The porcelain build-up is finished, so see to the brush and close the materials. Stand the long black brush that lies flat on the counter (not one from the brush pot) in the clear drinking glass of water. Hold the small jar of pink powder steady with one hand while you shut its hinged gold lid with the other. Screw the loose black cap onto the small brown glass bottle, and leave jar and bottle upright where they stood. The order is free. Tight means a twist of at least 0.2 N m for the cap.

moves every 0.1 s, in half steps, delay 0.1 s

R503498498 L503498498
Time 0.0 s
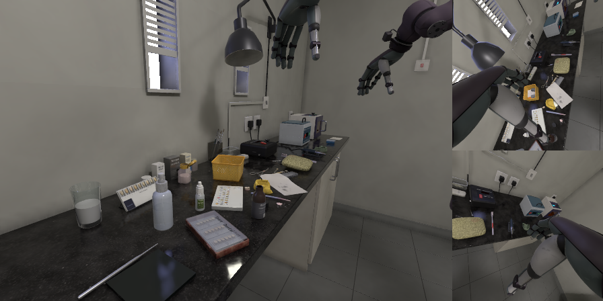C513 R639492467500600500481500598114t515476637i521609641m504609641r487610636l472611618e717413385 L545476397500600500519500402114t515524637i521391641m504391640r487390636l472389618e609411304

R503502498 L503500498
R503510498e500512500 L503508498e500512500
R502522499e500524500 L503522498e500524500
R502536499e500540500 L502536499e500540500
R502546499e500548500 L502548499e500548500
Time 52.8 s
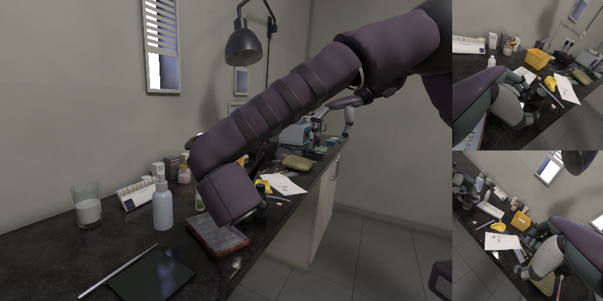C513 R586530435476597503406476524054t515508640i521577641m504577640r487577636l473580620e695464375 L520562378562556555566499425027t516484639i525442642m506442640r491464558l477465552e571478332

hold
Lt501481496m500507497
Lt500491499i499506498m500503499
Lt500501500i500499500m500499500
Lt500502500i500497500m500498500
Lt500504500i500495500m500496500
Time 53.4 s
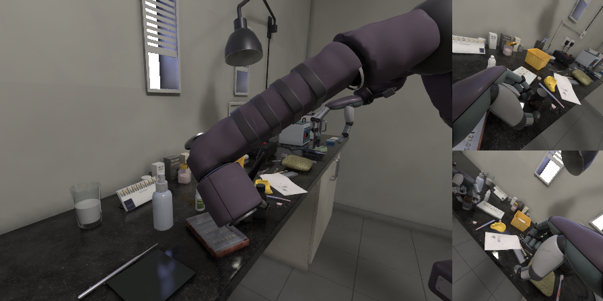C513 R586530435476597503406476524054t515508640i521577641m504577640r487577636l473580620e695464375 L520562378562556555566499425029t516485640i525442642m506442641r491464558l477465552e571478332

Lt500510500i501486499m500485500r500502503l500501503
Lt499517500i499480499m500479500r500503507l501503506
Lt499509500m500484500r500503509l501503507
Lt499501500r500501507l501502506
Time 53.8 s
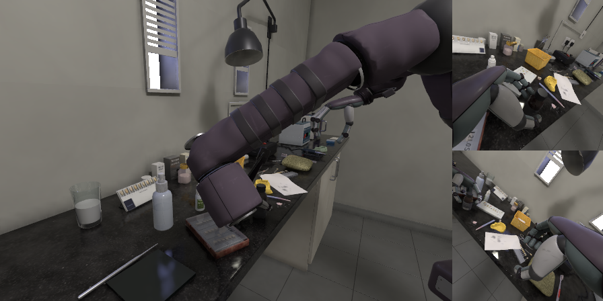C513 R586530435476597503406476524054t515508640i521577641m504577640r487577636l473580620e695464375 L520563378562556555566499425054t516496640i525427641m506427641r491466561l477466555e571478332

Lr500501505l500501504
Lr500500503l500500503
hold
Lr500500501
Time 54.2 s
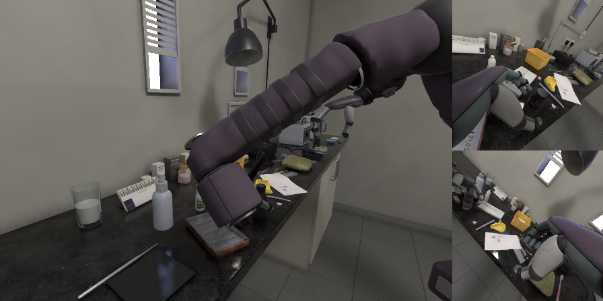C513 R586530435476597503406476524054t515508640i521577641m504577640r487577636l473580620e695464375 L520563378562556555566499425063t515497640i524419641m506420641r491468569l478468562e571478332

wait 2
L504478495
L507456493
L507428493
L505410494
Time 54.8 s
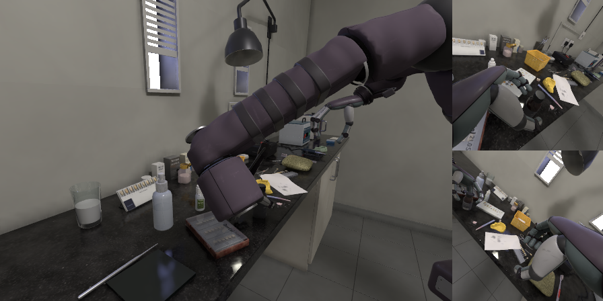C513 R586530435476597503406476524054t515508640i521577641m504577640r487577636l473580620e695464375 L520559378562556555566499425063t515497640i524419641m506420641r491468570l478468562e572476331

L503394498
L498388504498498501500
L484404533493486505500
L469430563489472508500
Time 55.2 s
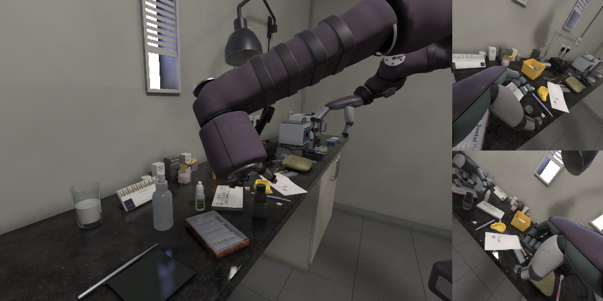C513 R586530435476597503406476524054t515508640i521577641m504577640r487577636l473580620e695464375 L520542378562557555567499426063t515497640i524419641m506420641r491468570l478468562e579471329

L452466592484460511500
L444496608482450513500
L438516614483442514500
L435528614486434515500
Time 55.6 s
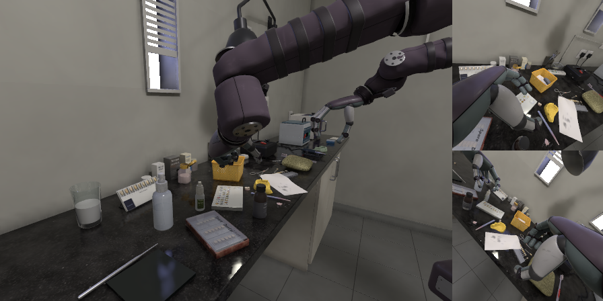C513 R586530435476597503406476524054t515508640i521577641m504577640r487577636l473580620e695464375 L512537391548564560579497439063t515497640i524419641m506420641r491468570l478468562e587466329

L434534605495422513500
L434538595502412513500
L441540576511408512500
L449540560515410511500
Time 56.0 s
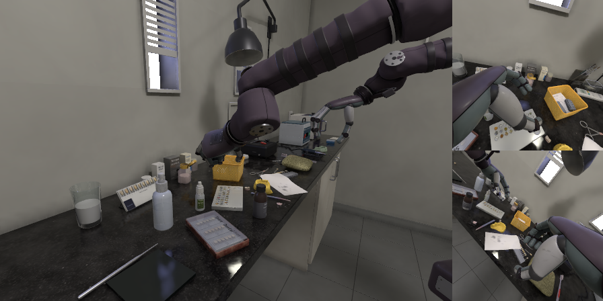C513 R586530435476597503406476524054t515508640i521577641m504577640r487577636l473580620e695464375 L497543411512569572599501483063t515497640i524419641m506420641r491468570l478468562e589465331

L454542547522412511500e468520535
L456544538527408510500
L455546534531406510500
L456546531532406511500
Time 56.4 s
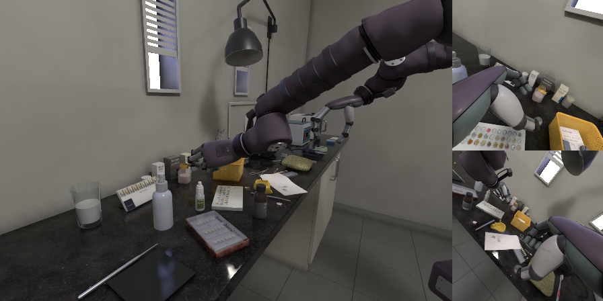C513 R586530435476597503406476524054t515508640i521577641m504577640r487577636l473580620e695464375 L488549419475561576596505527063t515497640i524419641m506420641r491468570l478468562e585467337

L463542528530418511500
L472536519524432510500
L485524513516454506500
hold
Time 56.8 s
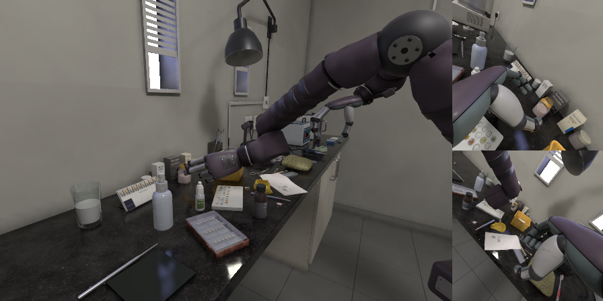C513 R586530435476597503406476524054t515508640i521577641m504577640r487577636l473580620e695464375 L478555423435544562570501572063t515497640i524419641m506420641r491468570l478468562e575476350

L498504501
hold
hold
hold
L484508511
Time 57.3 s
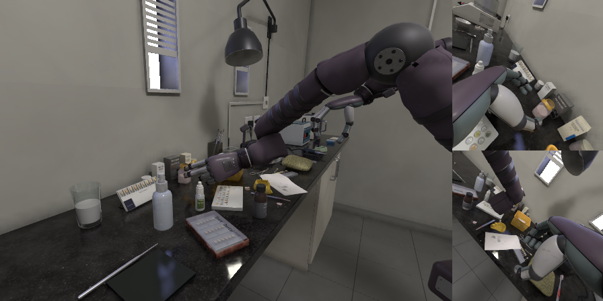C513 R586530435476597503406476524054t515508640i521577641m504577640r487577636l473580620e695464375 L477557424431543558564500576063t515497640i524419641m506420641r491468570l478468562e573480354

L466518524501500502500
L451528534
L450528537
L456522535
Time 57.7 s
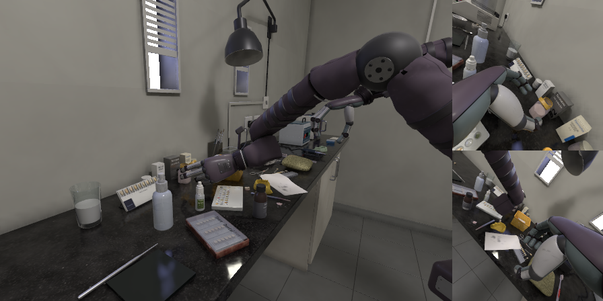C513 R586530435476597503406476524054t515508640i521577641m504577640r487577636l473580620e695464375 L473559427431542558564500576063t515497640i524419641m506420641r491468570l478468562e570484357

L463514531
L477508519
hold
L498498501
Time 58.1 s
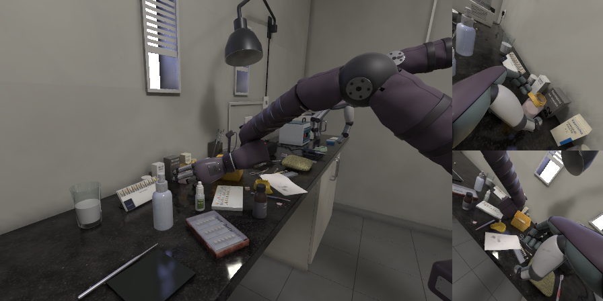C513 R586530435476597503406476524054t515508640i521577641m504577640r487577636l473580620e695464375 L466563433431542558564500576063t515497640i524419641m506420641r491468570l478468562e566490362

hold
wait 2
Lt500488500i500512500m500512500
hold
Li500512500m500512500
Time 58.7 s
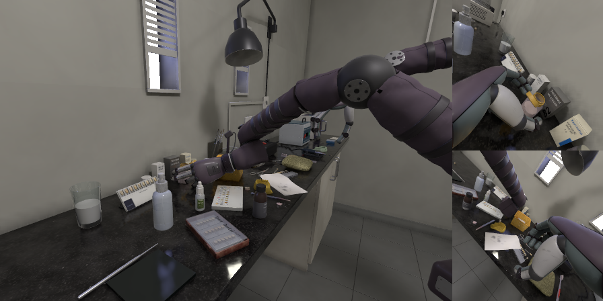C513 R586530435476597503406476524054t515508640i521577641m504577640r487577636l473580620e695464375 L465563433431542559565500576058t515495640i524422641m506422641r491468570l478468562e566491362

Lt500496500i500511500m500507500
Lt500497500i500505500m500505500
Lt500496500i500505500m500505500
Lt500500499i499503499m500503499
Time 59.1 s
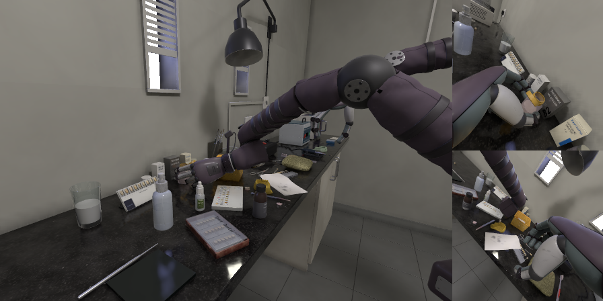C513 R586530435476597503406476524054t515508640i521577641m504577640r487577636l473580620e695464375 L465563433431542559564500576035t515485640i524436641m506435641r491468570l478468562e566491362

Lt501483496i498514496m500513495r500499497l500500498
Lt502470493i497519494m500518493r500500496l500500497
Lt502467492i497519494m499518493r500500496
Lt502468492r500499496l500499497
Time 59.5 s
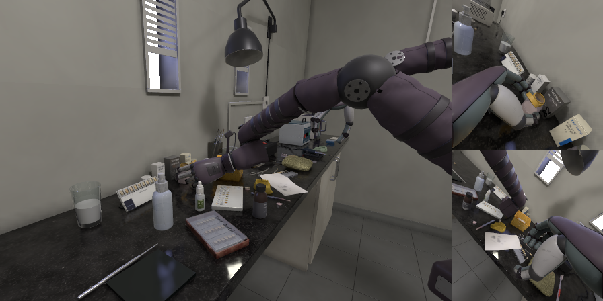C513 R586530435476597503406476524054t515508640i521577641m504577640r487577636l473580620e695464375 L465563433431542559565500576031t515485639i523439640m506440640r491467567l478468561e566491362

Lt502469493i498517494m499515494r500499496l500499497
Lt502472494i498516495m500514495l500499497
Lt502474494i498515495m500513495r500499497l500499497
Lt502477496i498513496m500512496r500499497l500499497
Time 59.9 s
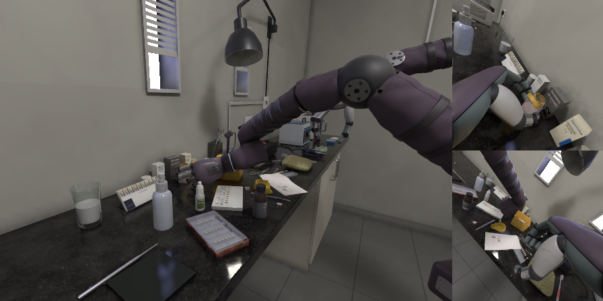C513 R586530435476597503406476524054t515508640i521577641m504577640r487577636l473580620e695464375 L465563433431542559565500576030t515486640i524440641m506441640r491467563l478467557e566491362

Lt501480496i499512496m500510496r500499497l500499497
Lt501482497i499511497m500509497r500499497
Rt507504501i500506501m500501501 Lr500498498l499499498
Rt536522499i502528500m500516504r500507502l500501501 Li498511496l499499499
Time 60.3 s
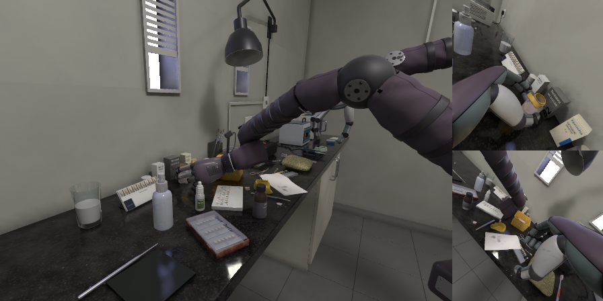C513 R586530435476597503406476524054t515508640i521577641m504577640r487577636l473580620e695464375 L465563433431542559565500576031t515487640i525441642m506441641r491465559l478466553e566491362

Rt559551484i503550493m500548503r499526505l498511500 Lm500510496
Rt555575463i505563478m500576486r497555496l494530495
Rt518583448i504553470m501567478r495571475l488547481
Rt489562457m501538479r496553472l489541478
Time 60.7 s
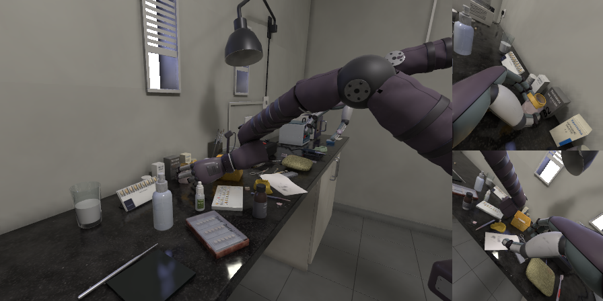C513 R586530435476597503406476524057t576555625i524628634m503627643r486607640l470593620e695464375 L465563433431542559565500576031t515487640i525441642m507441641r491464558l477465552e566491362

Rt481533477i501509491m501513489r499516490l494519487
Rt487511495i500498502m500503497r500501499l497507493
Rt493497507i501487512m500466520r501483513l499499501
Rt490486516i503480517m500396515r504428520l502468518
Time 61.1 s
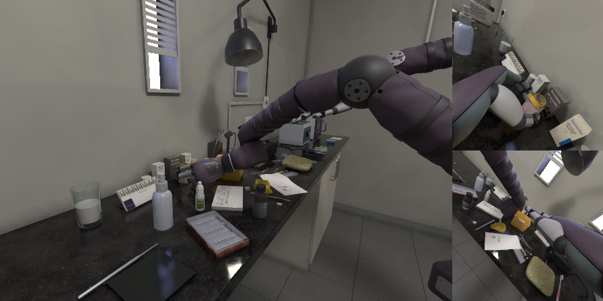C513 R586530435476597503406476524029t566616583i527656613m504665622r483653619l460632601e695464375 L465563433431542559565500576031t515487640i525441642m507441641r491464558l477465552e566491362

Rt482479519i503467522m501371463r508381483l513413508
Rt471481514i500476515m501410427r507398433l518402466
Rt474490507i500485508r505453426l514436441
Rt486493501i500493503l507484451
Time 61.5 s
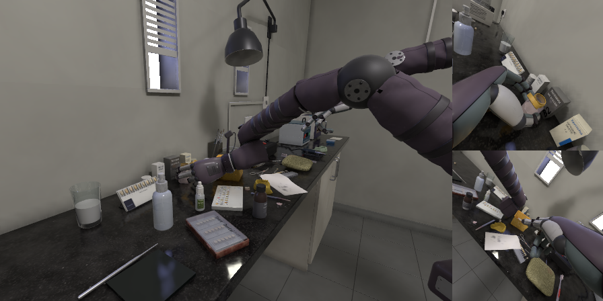C513 R586530435476597503406476524000t555597604i530629635m505540614r489550624l468567617e695464375 L465563433431542559565500576031t515487640i525441642m507441641r491464558l477465552e566491362

Rt493492496i501497502m500500492
Rt502491498i500497501m500501494r500501496l501502493
Rt500495499l500501498 L503482498t502473494i497514494m499513494
Rt500497500i500499500 L505460497t502468493i496516494m499515493
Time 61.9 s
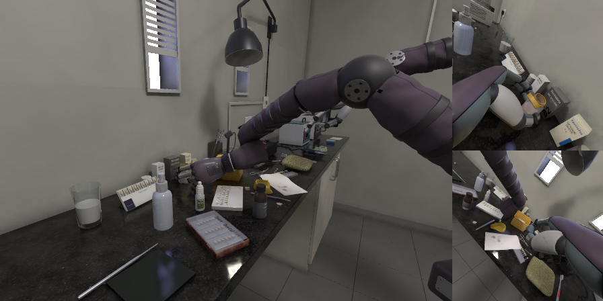C513 R586530435476597503406476524000t535592606i529619640m505530569r492529563l479530557e695464375 L465563433431542559565500576031t515487640i525441642m507441641r491464558l477465552e566491362

L508434494
L510418493i497516493m499515493
L518412490500504500500
L528412488500510500500
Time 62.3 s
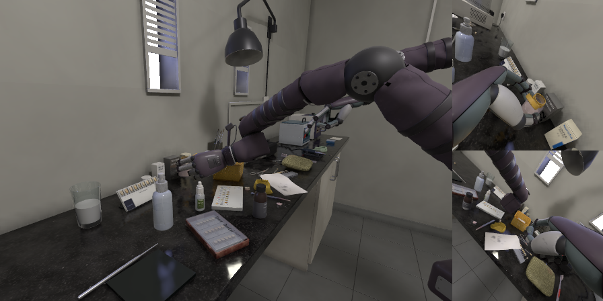C513 R586530435476597503406476524000t535589606i529618640m505531567r491530561l479530556e695464375 L466555432431542558564500576030t515487640i524442641m507442641r491464558l477465552e568487359

L551422482500524500500
L574436477500540500500
L592454475500552500500
L601470473500560500500
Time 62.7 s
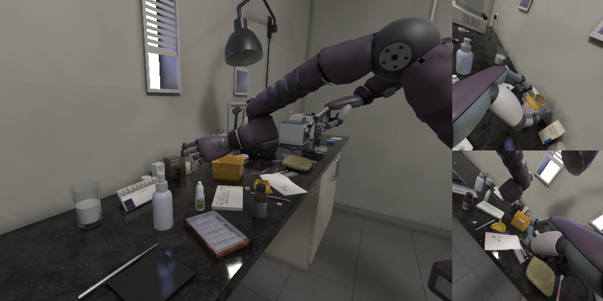C513 R586530435476597503406476524000t535589606i529618640m505531567r491530561l479530556e695464375 L471543431435542564570500571030t514487640i525442641m507442641r491464558l477465552e575476350

R488494489 L602484475500564500500
R464488476 L602494478500564500500
R438484460 L594500481500560500500
R422482452 L585504485499554498500
